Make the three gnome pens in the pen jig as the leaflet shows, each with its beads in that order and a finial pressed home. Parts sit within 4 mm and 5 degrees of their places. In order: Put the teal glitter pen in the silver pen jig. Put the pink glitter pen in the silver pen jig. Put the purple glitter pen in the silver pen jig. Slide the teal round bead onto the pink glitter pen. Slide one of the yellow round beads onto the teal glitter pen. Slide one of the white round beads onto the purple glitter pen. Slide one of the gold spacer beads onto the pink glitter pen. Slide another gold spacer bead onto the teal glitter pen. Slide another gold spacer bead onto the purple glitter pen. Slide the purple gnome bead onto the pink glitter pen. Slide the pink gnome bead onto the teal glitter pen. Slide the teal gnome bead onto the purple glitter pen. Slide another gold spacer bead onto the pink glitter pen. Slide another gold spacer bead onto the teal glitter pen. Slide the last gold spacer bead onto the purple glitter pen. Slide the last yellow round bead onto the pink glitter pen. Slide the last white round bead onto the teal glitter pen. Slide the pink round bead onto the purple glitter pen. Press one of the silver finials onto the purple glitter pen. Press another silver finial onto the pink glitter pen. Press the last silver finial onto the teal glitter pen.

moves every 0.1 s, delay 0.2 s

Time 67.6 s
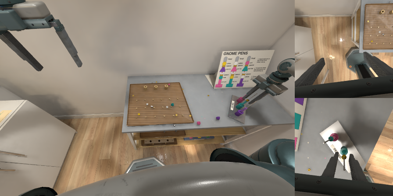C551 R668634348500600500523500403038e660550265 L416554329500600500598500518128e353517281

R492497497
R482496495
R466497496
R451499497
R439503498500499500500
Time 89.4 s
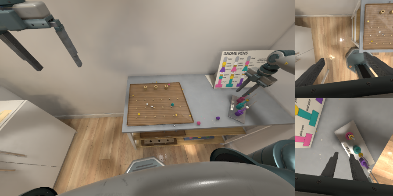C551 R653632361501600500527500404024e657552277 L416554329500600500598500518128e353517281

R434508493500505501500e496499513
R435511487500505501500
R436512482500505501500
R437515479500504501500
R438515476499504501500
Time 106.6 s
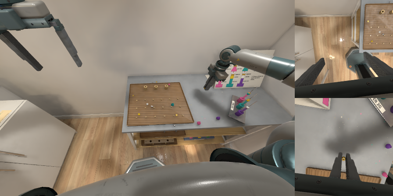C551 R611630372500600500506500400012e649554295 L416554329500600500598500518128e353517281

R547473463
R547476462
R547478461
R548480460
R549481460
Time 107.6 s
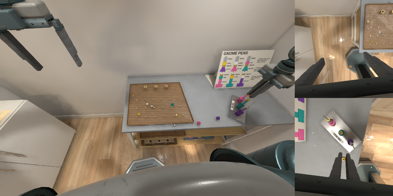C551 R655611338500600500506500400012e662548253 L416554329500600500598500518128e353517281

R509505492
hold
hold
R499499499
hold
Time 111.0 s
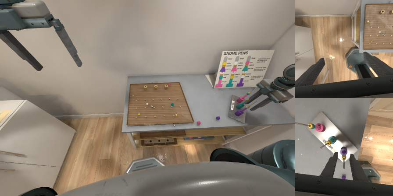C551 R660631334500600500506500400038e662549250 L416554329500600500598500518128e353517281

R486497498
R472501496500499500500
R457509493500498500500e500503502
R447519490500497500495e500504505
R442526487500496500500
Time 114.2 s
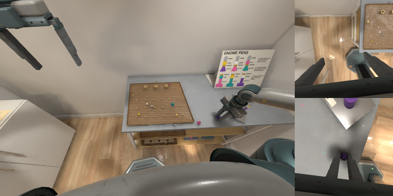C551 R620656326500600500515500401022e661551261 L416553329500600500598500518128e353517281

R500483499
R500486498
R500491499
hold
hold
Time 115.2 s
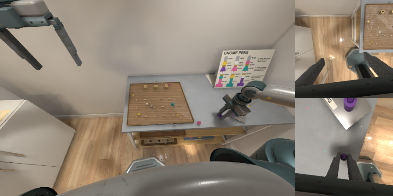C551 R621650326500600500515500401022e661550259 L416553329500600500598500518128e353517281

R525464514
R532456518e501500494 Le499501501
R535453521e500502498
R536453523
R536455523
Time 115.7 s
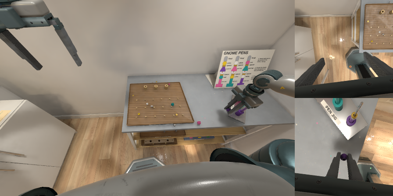C551 R634633335499600500515500401022e662550255 L416554329500600500598500518128e353517281

R537456524
R538458525
R540462527
R542467528
R547476530
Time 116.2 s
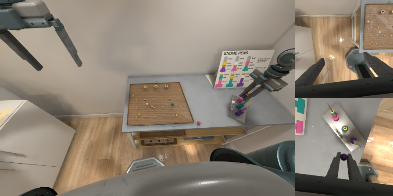C551 R650616345499600500515500401022e661549260 L416554329500600500598500518128e353517281

R550484531
R551491532
R548496530
R536503522
R522509513
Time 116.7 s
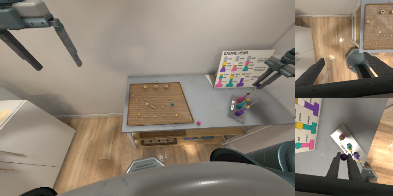C551 R672609359498600500515500401022e658549276 L416554329500600500598500518128e353517281

R510508505
R503504500
R500500499500500499500
hold
hold
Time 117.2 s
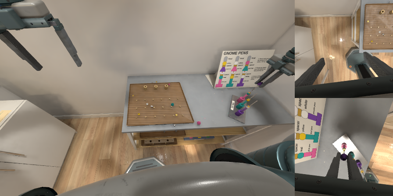C551 R678612363500600500515500401022e656550280 L416554329500600500598500518128e353517281

R499500499
R500501498
R500502498
R500503498
R499505499
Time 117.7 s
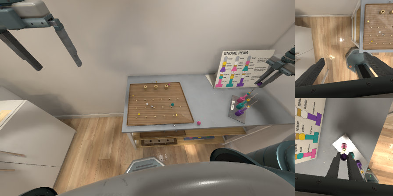C551 R678613363500600500515500401022e656550280 L416554329500600500598500518128e353517281

R499509499
R498516499
R498524499
R498528499
R499527500e500503504
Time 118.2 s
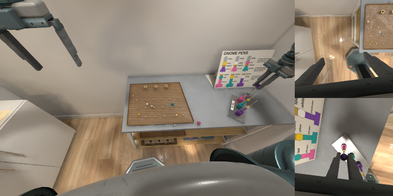C551 R678619363500600499515499401022e656551280 L416554329500600500598500518128e353517281

R499520500e499500504
R499512499
hold
hold
hold
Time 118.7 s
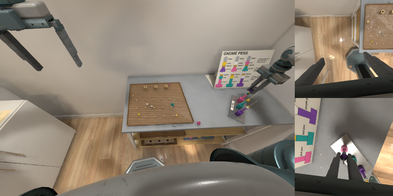C551 R678629363500600500515500401022e656552281 L416554329500600500598500518128e353518281

hold
R500499499500500500518
hold
R499498499
hold
R497498499
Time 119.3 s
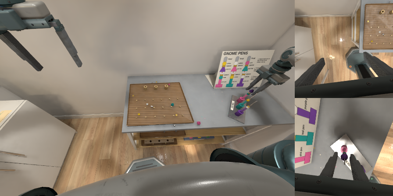C551 R678629363500600500515500401040e656552281 L416554329500600500598500518128e353518281

R492498498
R482497496
R467498494
R453500492
R444503490500499500500
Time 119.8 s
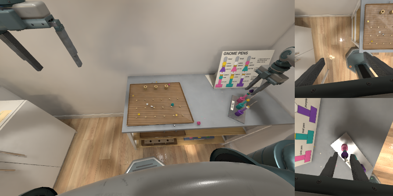C551 R674628362500600500515500401040e657552278 L416554329500600500598500518128e353518281

R440504490500498500493
R438504490500498501500
R437504489
R437506485500499501500
R438508480500498501500
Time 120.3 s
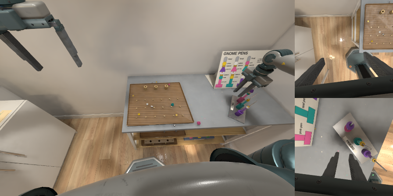C551 R649630359501600500517500401033e658551275 L416554329500600500598500518128e353518281

R441510475
R444512471500498501500
R446513468
R448514465499498501500
R449514464
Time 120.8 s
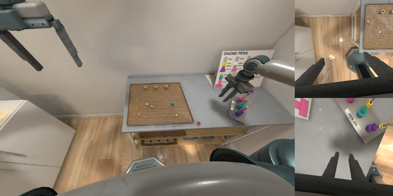C551 R622635349501600500519500402033e658552273 L416554329500600500598500518128e353518281

R450516462500498501500
R451517459
R453517457
R456516456499499501500
R461514459499498501500
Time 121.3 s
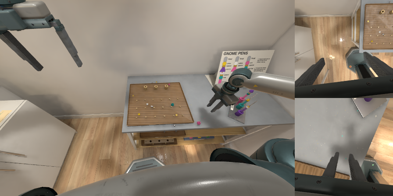C551 R600642332501600501521500402033e658554275 L416554329500600500598500518128e353518281

R469511467e497505513
R478507477
R488503488
hold
hold
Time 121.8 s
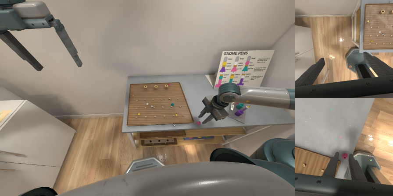C551 R585648318500600500523500403033e657556279 L416554329500600500598500518128e353518281

hold
R500499499
hold
hold
R500499499
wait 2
R499504499
R499509499
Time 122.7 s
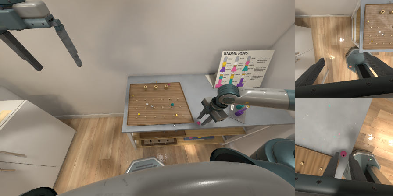C551 R585648317500600500523500403033e657556279 L416554329500600500598500518128e353518281

R498517499
R498521498
R498519498
R499513498
R500507499
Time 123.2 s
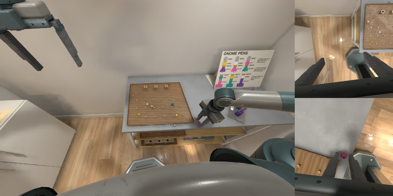C551 R584656317500600499523499403033e655559282 L416554329500600500598500518128e353518281

hold
hold
R499499499500500500485
hold
hold
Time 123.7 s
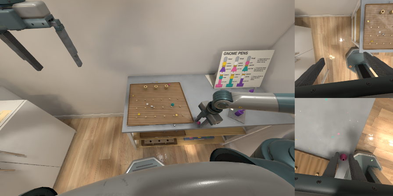C551 R584658317500600499523500403021e655559282 L416554329500600500598500518128e353518281

hold
R500498499
R500493499
R500487499
R499484499
R499484499
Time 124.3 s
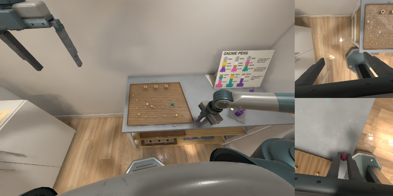C551 R584655317500600499523500403021e656559282 L416554329500600500598500518128e353518281

R499489499
R500494499
hold
hold
hold
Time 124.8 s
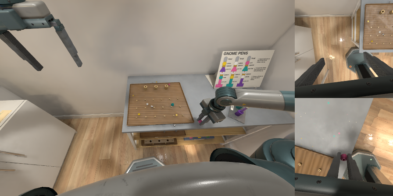C551 R584652317500600499523499403021e656557281 L416554329500600500598500518128e353518281

R505495502
R513489505
R527479510
R539472514
R547467517
R549466517
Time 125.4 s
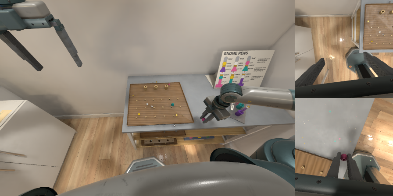C551 R593645320500600499523499403021e659554273 L416554329500600500598500518128e353518281

R549466517
R550466518
R552468519e504497480
R554469520e503499485
R555471520e502500490
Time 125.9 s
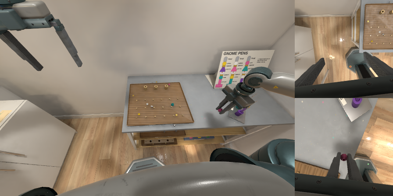C551 R615630329499600499523499403021e662549259 L416554329500600500598500518128e353518281

R555471521e501500496
R556473520
R556474520
R557476520
R558478521
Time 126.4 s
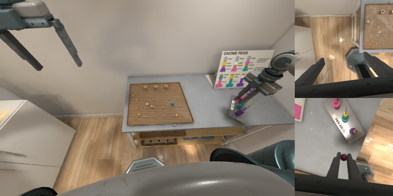C551 R643617340499600499523500403021e662548256 L416554329500600500598500518128e353518281

R557480521
R553483519
R539492514501500498500
R524502509
R511505504
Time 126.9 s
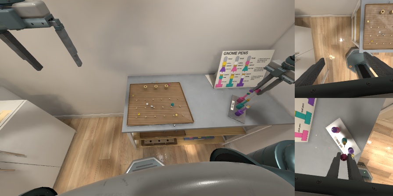C551 R665610347498600499523500403021e661548263 L416554329500600500598500518128e353517281

hold
R500500499
hold
hold
hold
hold
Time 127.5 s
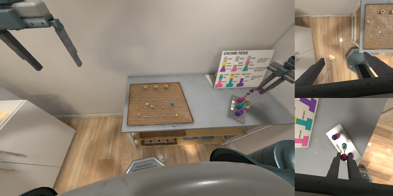C551 R668612349500600500523500403021e661548264 L416554329500600500598500518128e353517281

R498498499
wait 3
R500499498
R500500496
R500502496
R500502497
R499503498
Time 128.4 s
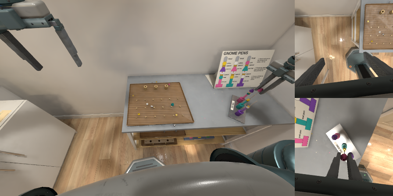C551 R668612348500600500523500403021e661548263 L416554329500600500598500518128e353517281

R499504499
R499506499
R499508499
R499515499
R499523499
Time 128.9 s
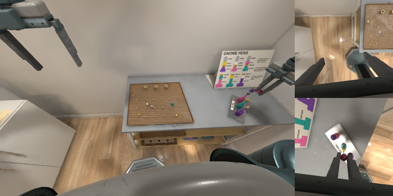C551 R668615348500600500523500403021e661549263 L416554329500600500598500518128e353517281

R499529499
R498529499
R498521499
R499512499
hold
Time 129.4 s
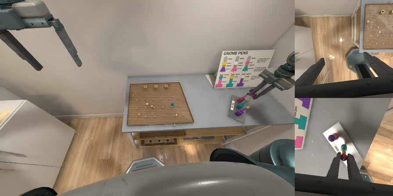C551 R668626348500600500523500403021e661549264 L416554329500600500598500518128e353518281

hold
hold
hold
R499499499500500500519
hold
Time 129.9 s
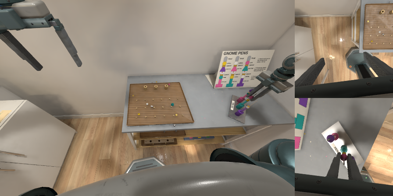C551 R668628348500600500523500403021e661549264 L416554329500600500598500518128e353518281

hold
hold
R498498498
R491497497
R482497496
R466499496500497500500
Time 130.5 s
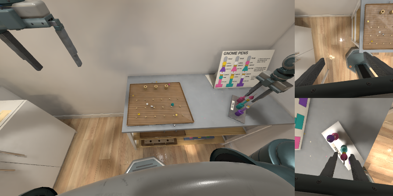C551 R668628348500600500523500403040e661549263 L416554329500600500598500518128e353517281

R452502497500494500500
R441506500500491500500
R437508503500490500500
R436509503500489501500
R436508503500489501493
